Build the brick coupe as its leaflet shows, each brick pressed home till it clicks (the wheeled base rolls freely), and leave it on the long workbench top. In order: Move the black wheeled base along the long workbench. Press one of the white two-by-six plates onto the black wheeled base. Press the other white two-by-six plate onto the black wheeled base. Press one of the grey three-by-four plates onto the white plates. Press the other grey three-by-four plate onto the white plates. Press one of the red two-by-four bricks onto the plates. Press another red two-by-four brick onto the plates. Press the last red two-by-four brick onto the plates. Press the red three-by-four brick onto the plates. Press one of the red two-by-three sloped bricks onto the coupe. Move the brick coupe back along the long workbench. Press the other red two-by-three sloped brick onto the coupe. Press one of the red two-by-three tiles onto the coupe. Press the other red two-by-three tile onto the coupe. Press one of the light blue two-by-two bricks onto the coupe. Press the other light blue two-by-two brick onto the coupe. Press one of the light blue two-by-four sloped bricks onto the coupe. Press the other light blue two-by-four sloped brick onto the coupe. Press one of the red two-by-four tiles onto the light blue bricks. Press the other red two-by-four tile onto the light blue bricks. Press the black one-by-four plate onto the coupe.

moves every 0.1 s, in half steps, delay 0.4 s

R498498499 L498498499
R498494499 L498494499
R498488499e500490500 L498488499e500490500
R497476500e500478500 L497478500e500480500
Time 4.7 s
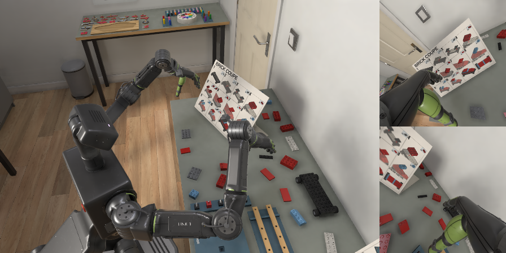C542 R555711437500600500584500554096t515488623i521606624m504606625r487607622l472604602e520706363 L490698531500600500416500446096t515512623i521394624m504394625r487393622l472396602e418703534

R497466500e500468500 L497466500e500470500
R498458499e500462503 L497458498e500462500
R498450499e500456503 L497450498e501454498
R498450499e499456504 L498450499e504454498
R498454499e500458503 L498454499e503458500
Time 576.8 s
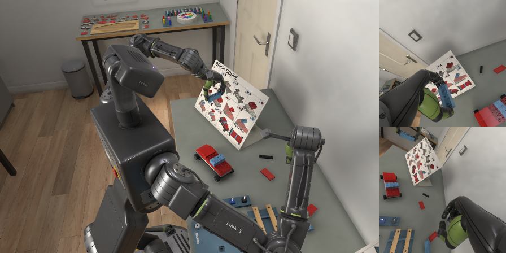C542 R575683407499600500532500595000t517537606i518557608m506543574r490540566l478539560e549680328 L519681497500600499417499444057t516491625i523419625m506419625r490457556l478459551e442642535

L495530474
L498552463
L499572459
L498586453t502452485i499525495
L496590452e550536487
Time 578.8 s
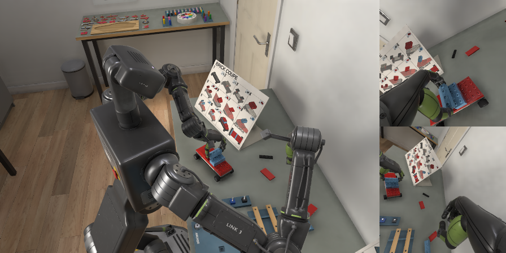C542 R575683407499600500532500595000t517537606i518557608m506543574r490540566l478539560e549680328 L518738468500600499418500443057t514491624i525419625m507419625r490457556l478459551e470673524

L490510510t506452485i497525495m499524494
L495514504
L498514499
L500510500
L499508502
hold
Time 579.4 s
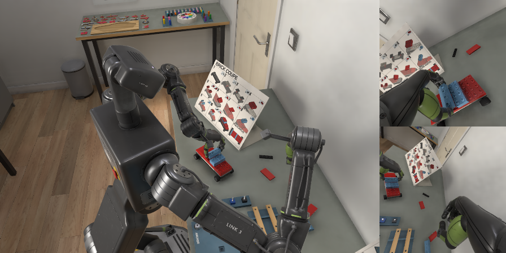C542 R575683407499600500532500595000t517537606i518557608m506543574r490540566l478539560e549680328 L517740469500600499418500443057t515491625i524419625m506419625r490457556l478459551e468673525

hold
hold
hold
hold
hold
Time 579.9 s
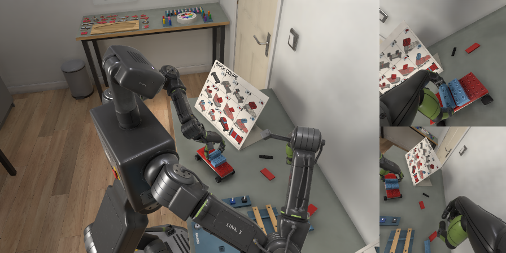C542 R575683407499600500532500595000t517537606i518557608m506543574r490540566l478539560e549680328 L518742469500600499418500443057t516491624i524419625m506419626r490457556l478459551e468675524

hold
L500498497500502500500
L500498493500504500500e508494496
L500500493e507496498
Le504498498
hold
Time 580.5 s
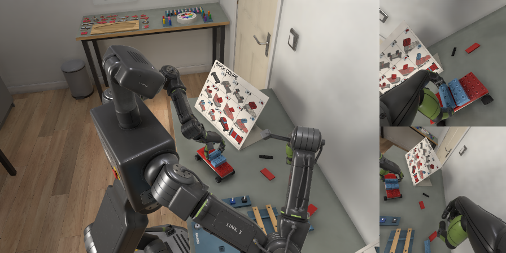C542 R575683407499600500532500595000t517537606i518557608m506543574r490540566l478539560e549680328 L517742469500600499418500443057t516491624i524419625m506419626r490457556l478459551e468675524

hold
hold
Lt503452485
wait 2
L500498500
L500500500500502500500
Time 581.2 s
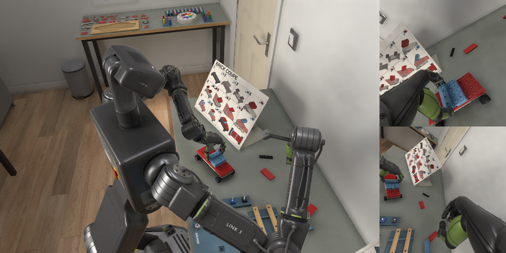C542 R575683407499600500532500595000t517537606i518557608m506543574r490540566l478539560e549680328 L518742468500600499417500444057t516491624i524419625m506419626r490457556l478459551e470674524

L500500500
L500502500500502500500
L500502497
L497502498
L497502498
L498502499
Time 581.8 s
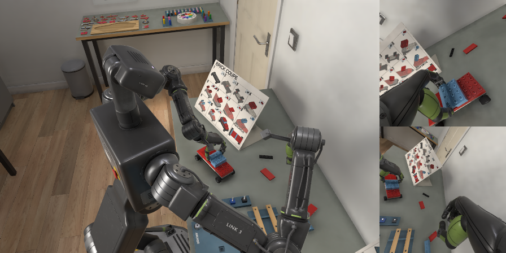C542 R575683407499600500532500595000t517537606i518557608m506543574r490540566l478539560e549680328 L518743468500600499416499445057t516491624i524419625m506419626r490457556l478459551e470674524

L498504499
L498506499
L497508500
L497510500
L497514500
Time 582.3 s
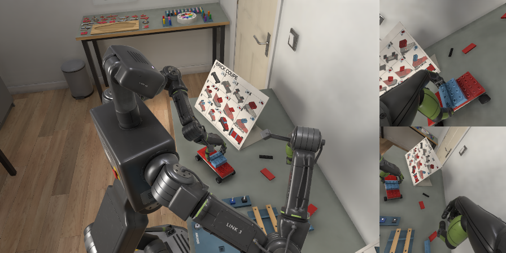C542 R575683407499600500532500595000t517537606i518557608m506543574r490540566l478539560e549680328 L519744467500600499416499446057t516491624i524419625m506419626r490457556l478459551e470675523

L496518502
L495522504
R499498502 L495526504
L495526504
L494530505
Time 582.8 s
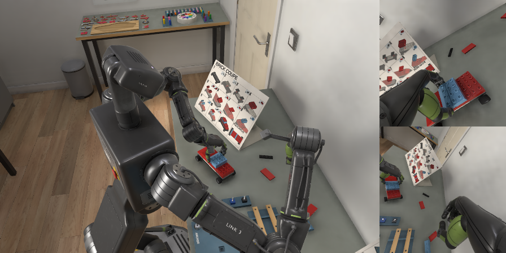C542 R575683406499600500532500595000t517537606i518557608m506543574r490540566l478539560e549680328 L519745467501600499416500446057t516491624i524419625m506419625r490457556l478459551e471676523

L494534505
L499498502500500500500
hold
hold
hold
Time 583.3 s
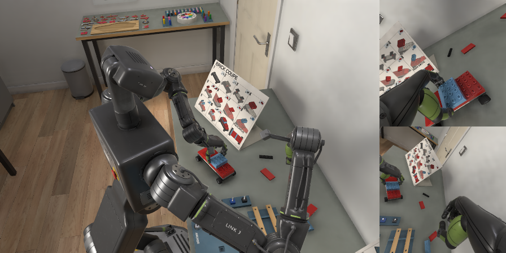C542 R575683406500600500532500595000t517537606i518557608m506543574r490540566l478539560e549680328 L520746466502600499416501446057t516492624i523420625m506420625r490457556l478459551e470677522

hold
hold
Rt500499500i500501501
Rt501494507i499508509m500501508
Rt500478516i499524516m499507527
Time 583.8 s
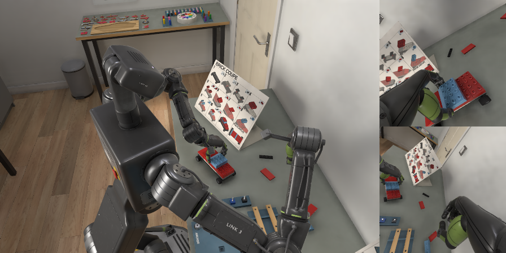C542 R575683407499600500532500595000t517537606i518557608m506543574r490540566l478539560e549680328 L520746466502600499416500446057t516492624i523420625m506420625r490457556l478459551e470678522

Rt501462516i501538514m498533545
Rt499462509i505534506m500557539
Rt498473501i503521499m501546521
Rt497488498i504509498m501527503
Ri503504499m501513500
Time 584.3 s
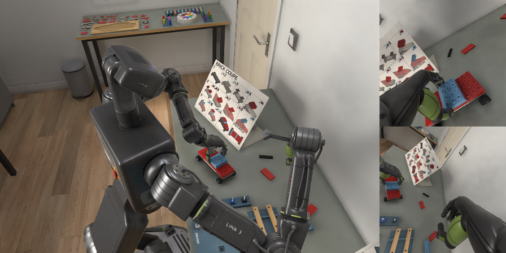C542 R575683406499600500532500595013t518528615i517569619m505544586r490540566l478539560e549680328 L520746466502600499416501446057t516492624i523420625m506420625r490457556l478459551e470678522

hold
Rm500504500
hold
L497498500
hold
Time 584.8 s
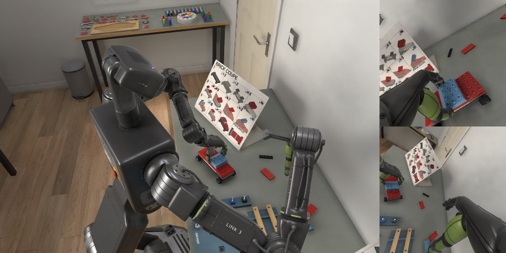C542 R575683407499600500532500595096t515489623i523605624m506602625r490540566l478539560e549680328 L520746466502600499416501446057t516492624i523420625m506420625r490457556l478459551e470678522

hold
hold
R501492498500496500500t500506501i500493501m500495499 L499500502t503464493i499517497m500516495
R509494494500492500500 L498500503t501489500i500505500m500505499
R520530487500486500500m500495500 L498500503t500501500i500499500m500499500
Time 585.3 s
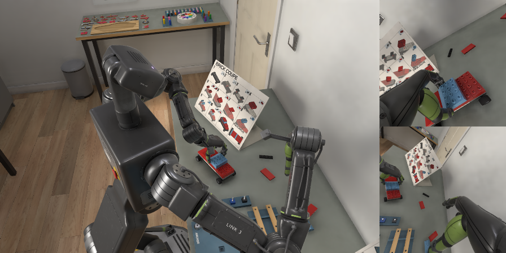C542 R575683407499600500532500595096t515488623i524606624m506606626r490540566l478539560e549680328 L520746466502600499416501446057t516492624i523420625m506420625r490457556l478459551e470678522

R530570480500478500500 L498498503t500503499i500496500m500497500
R535588477500474500500 L498480506500502500500t500504499i500494500m500495500
R535590477501474498500 L495456514500506500500t499509499i500487500m500486500r500502504l501502503
R533590477500474497500 L489438534500512500500t499507500i500492500m500491500r500501504l500502505
R531590479498474499500 L483430552500520500500t499501501r500502507l500501504e437432547
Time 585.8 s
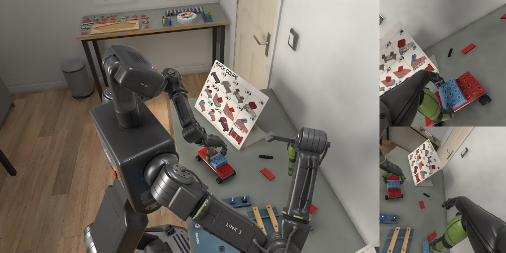C542 R578685405499600500526500597091t515494624i524599625m506601625r490540566l478539560e548681327 L520746467502600499416501446060t516494624i524419625m506420625r490457556l478459551e470678522

R532592481500472500500 L480424563500524500500t500496501l500500502
R533594483501472498500 L480422566499524502500r500501505l500500502
R533594483500472497500 L482420567499526502500r500500502
R532592481500472497500 L483418565500526500500r500500502l500500502
R529588482500474497500 L482420564500526500500t500499500
